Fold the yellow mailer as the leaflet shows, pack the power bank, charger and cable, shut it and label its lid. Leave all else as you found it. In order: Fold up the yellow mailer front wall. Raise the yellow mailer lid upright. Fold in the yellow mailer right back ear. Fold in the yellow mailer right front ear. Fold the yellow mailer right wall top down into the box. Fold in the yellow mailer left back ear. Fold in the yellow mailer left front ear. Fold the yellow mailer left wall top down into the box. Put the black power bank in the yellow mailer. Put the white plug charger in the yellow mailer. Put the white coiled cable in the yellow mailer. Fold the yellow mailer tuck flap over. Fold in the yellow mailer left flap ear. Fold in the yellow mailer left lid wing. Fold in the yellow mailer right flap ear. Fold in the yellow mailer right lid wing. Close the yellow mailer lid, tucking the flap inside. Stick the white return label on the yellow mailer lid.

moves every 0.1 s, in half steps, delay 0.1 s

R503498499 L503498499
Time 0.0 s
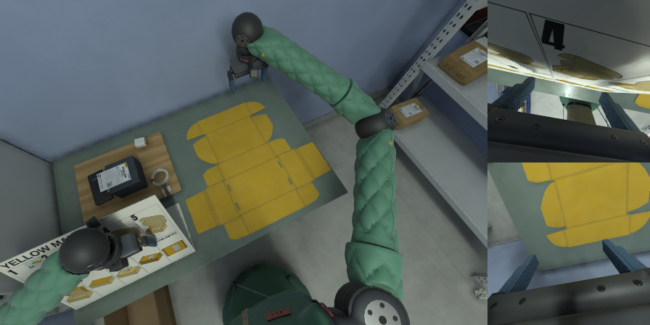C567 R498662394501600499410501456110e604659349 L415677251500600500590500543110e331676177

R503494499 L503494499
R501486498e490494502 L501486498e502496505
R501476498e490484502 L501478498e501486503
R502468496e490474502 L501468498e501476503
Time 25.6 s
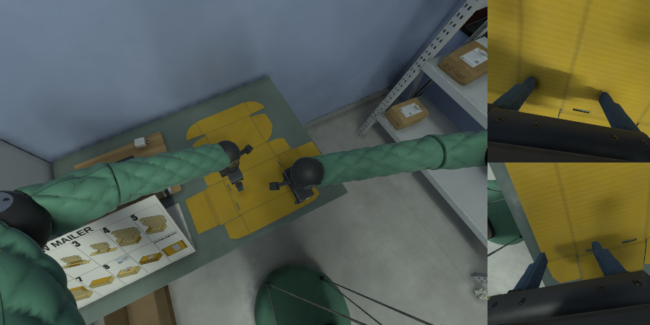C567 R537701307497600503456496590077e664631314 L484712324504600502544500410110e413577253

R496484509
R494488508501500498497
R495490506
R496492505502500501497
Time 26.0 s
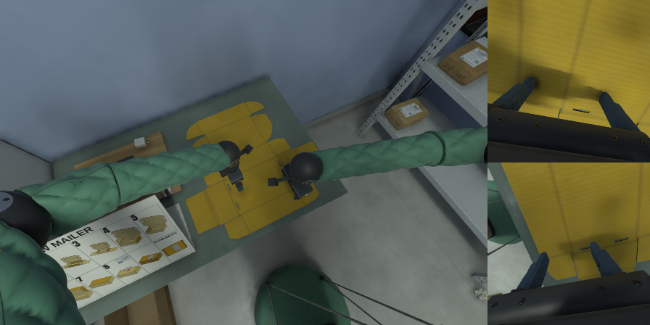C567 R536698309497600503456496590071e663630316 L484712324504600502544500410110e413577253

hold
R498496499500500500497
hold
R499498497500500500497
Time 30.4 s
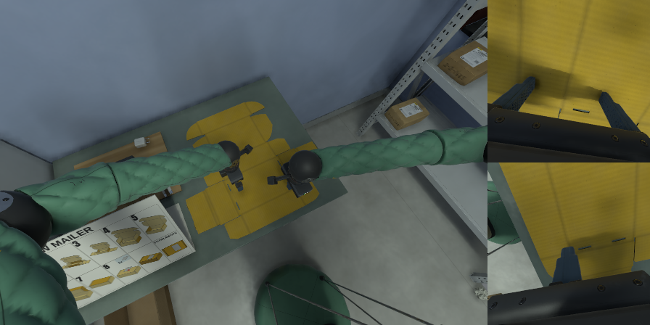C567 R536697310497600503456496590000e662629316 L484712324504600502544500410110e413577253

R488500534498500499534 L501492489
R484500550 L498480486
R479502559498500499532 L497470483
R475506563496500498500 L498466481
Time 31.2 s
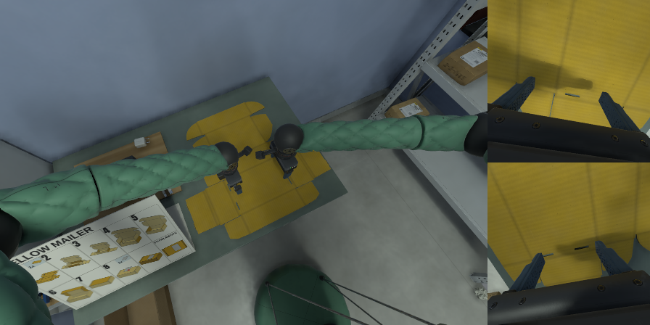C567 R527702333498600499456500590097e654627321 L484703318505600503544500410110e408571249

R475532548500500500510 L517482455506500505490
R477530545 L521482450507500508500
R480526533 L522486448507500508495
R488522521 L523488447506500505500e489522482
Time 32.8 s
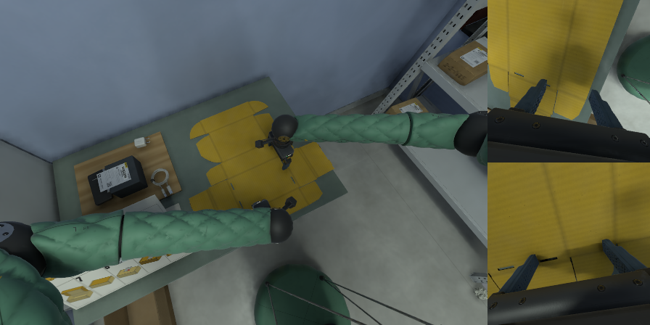C567 R529713347498600499456500590109e649627322 L510697283487595529542531415070e409586244

R548504505 L561500482515500507496
R547506504 L559500483515500507500
R547506504 L555502486515500507497
R546506501 L557504487515500507500
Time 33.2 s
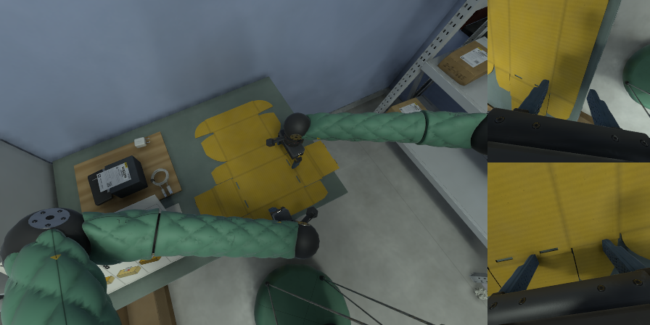C567 R538713349498600498456500590110e658625321 L523697280482591538540542419063e419595251

R547506504 L558504489515500507497e557538533
R545506503 L556506493515500507500
R547506504 L555510499515500507500
R545506503 L554514503515500507500
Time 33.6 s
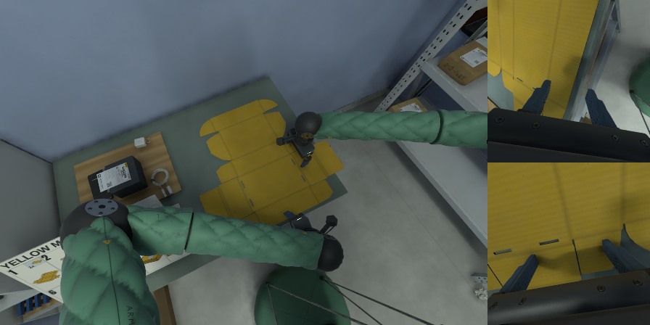C567 R547713350498600499456500590109e666623320 L536699278477585547537553424060e432604257

R543506502 L552514507515500507500e563530527
R541506501 L551516508513500506500
R537508502 L543514511511500505500
R530508501503500499500 L534512507509500504500
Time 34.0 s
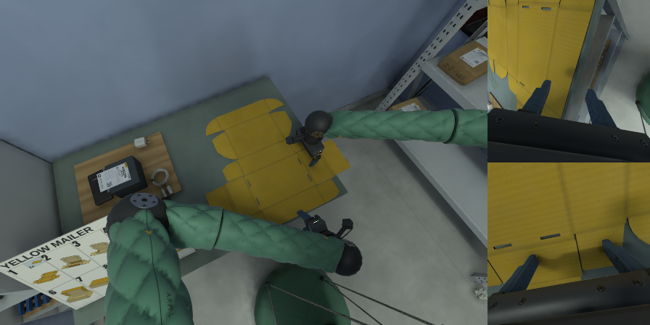C567 R556713351498600499456500590109e673620318 L547703281473579555535561429060e445612263

R520508500 L520506505
R512508499 L509504500502502501500
L501500498
hold
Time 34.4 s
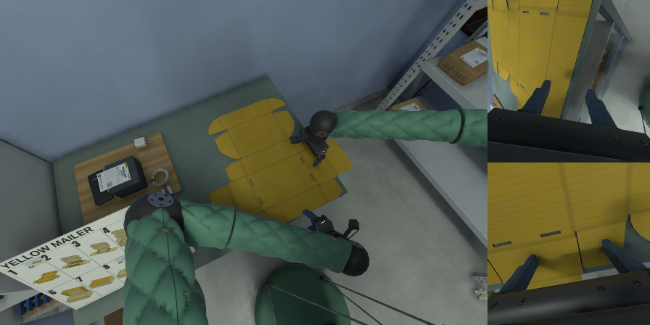C567 R559713351498600499457500590109e676619318 L551704282472577558533564431060e452616264

R503506499
R501504498
R494498499
R481488498
R468476498
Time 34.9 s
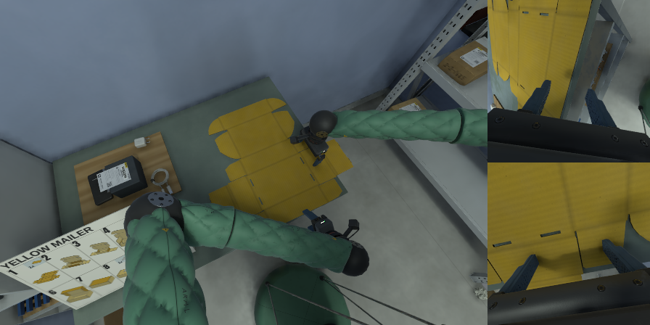C567 R559713351499600499457500590110e676619318 L551704282472577558533564431060e452616264

R453472498
R434480496
R420490492
R417494494
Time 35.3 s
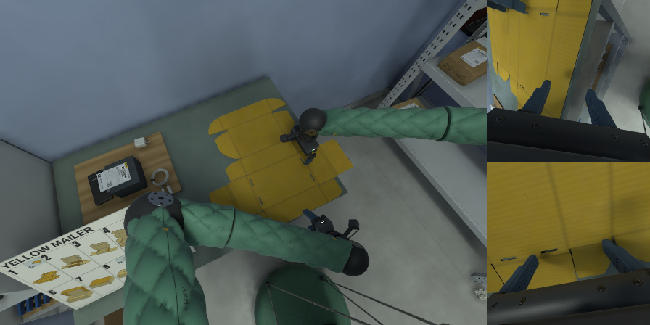C567 R547709351499600499456500590110e668620320 L551704282472577558533564431060e451616264

R417496494
R420498492
R429500491
R452508493
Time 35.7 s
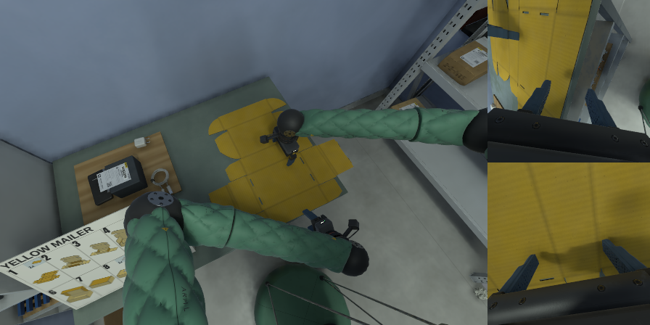C567 R530709350499600499456500590110e653625323 L551704282472577558533564431060e452616264

R476514495
R485514495
R488512497
R493510497
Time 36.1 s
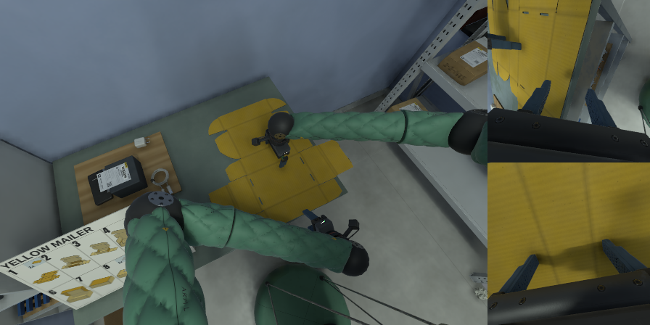C567 R524712349499600499456500590110e646627323 L551704282472577558533564431060e452616264

R497506497
R507504494
R519506493
R530506492
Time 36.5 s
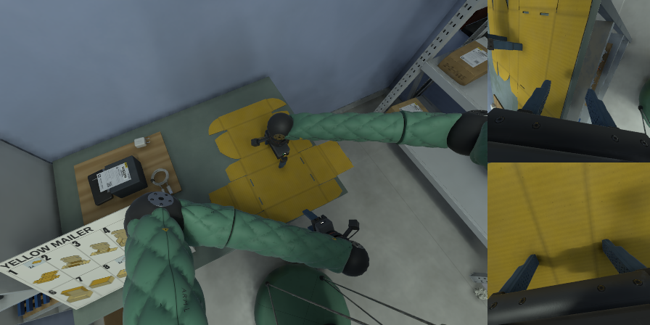C567 R525713349499600499456500590109e645628323 L551704282472577558533564431060e452616264

R541506493
R547506493
R546506495
R546506495
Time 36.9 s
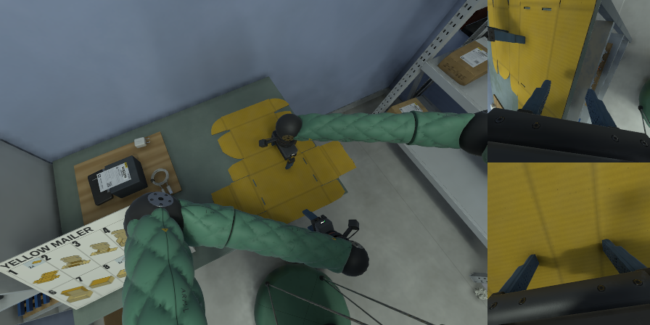C567 R532713348498600499456501590110e652627322 L551704282472577558533564431060e452616264

R545508492
R546508491
R546508491
R543506493
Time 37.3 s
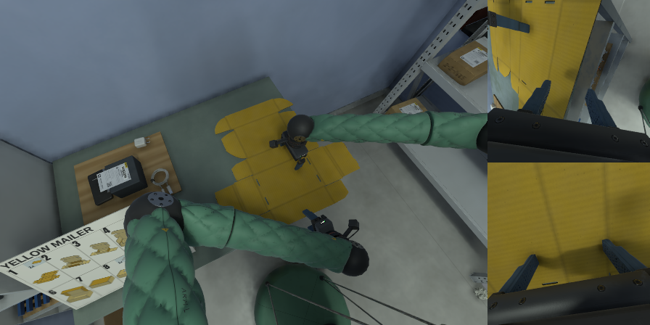C567 R541713347498600499457500590110e660625321 L551704282472577558533564431060e452616264

R538506494
R529506494
R520506494
hold
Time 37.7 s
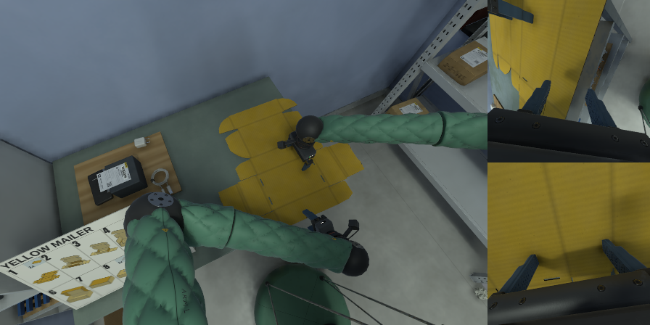C567 R548713346498600499457500590109e667623319 L551704282472577558533564431060e452616264

hold
hold
L502504501502500501496
R503508497 L506510505502502501489
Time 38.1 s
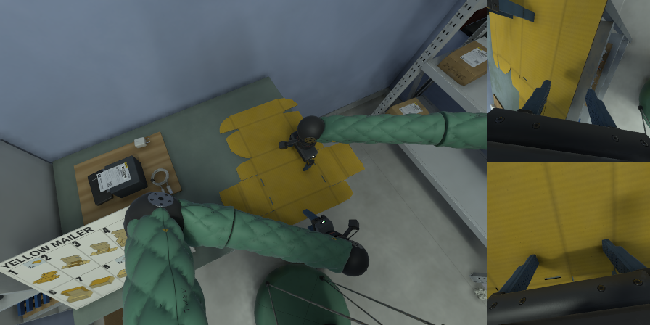C567 R549713346499600499457500590109e668622319 L551704282472577558533564431060e452616264

L511516510
L512522512500504500482e513500506
L514526513500504500500
L513524515500504500500
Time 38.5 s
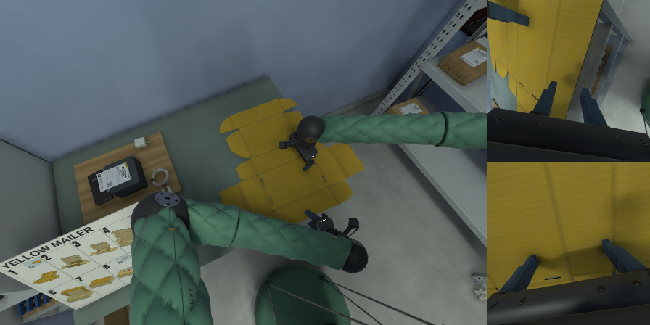C567 R549713346498600499457500590109e668622319 L553709284473576559531565430041e454617265

L506520520501504498500
L495514524
L491508520
L491502514e497490507
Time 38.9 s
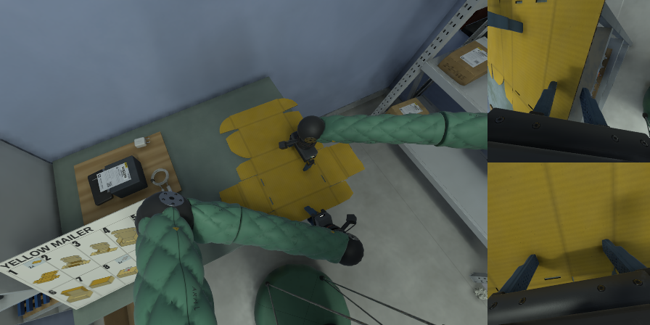C567 R549713346498600499457500590109e668622319 L554714289475576560530565430041e456618265

L495490506
L499480502
L501472498
L499468497
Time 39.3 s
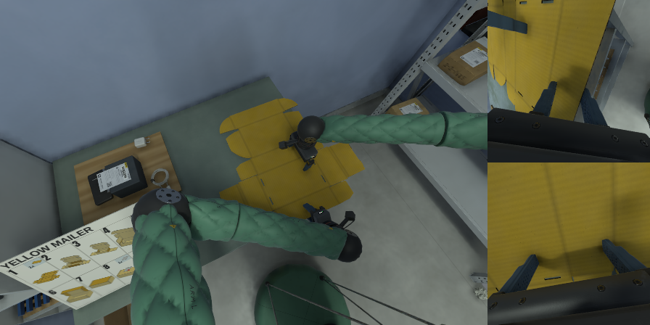C567 R549713346498600499457500590109e668622319 L553711291475576560530565430041e455616266

L497464501498500499500
L496462505496500498500e487472509
L492462512495500497500
L492464516493500497500
